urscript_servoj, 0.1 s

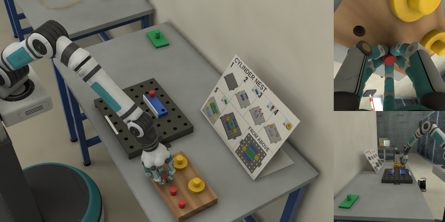R joints 63 42 87 0 30 36, 376 -620 69, 17 -32 -93, -18 -94 29, 19, tips 0 -18 146, 16 -5 145, 10 14 147, -10 14 146, -17 -5 146. Torso joints 673. Base. Camera -126 -1420 1372, 38 59 -71, 84 -54 0
servoj([1.1007, 0.7264, 1.5232, 0.0032, 0.5177, 0.6266])
rq_move(225)
set_thumb([0.000, -0.018, 0.146])
set_index([0.016, -0.005, 0.145])
set_middle([0.010, 0.014, 0.147])
set_ring([-0.010, 0.014, 0.146])
set_little([-0.017, -0.005, 0.146])
set_torso([0.673])
set_base([0.000, 0.000, 0.0000])

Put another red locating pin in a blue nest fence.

servoj([1.1008, 0.6844, 1.5205, 0.0016, 0.5583, 0.6277])
rq_move(248)
set_thumb([0.000, -0.002, 0.138])
set_index([-0.002, 0.001, 0.135])
set_middle([-0.003, -0.004, 0.133])
set_ring([0.002, -0.003, 0.134])
set_little([0.003, 0.001, 0.134])
set_base([0.000, 0.000, -0.0001])
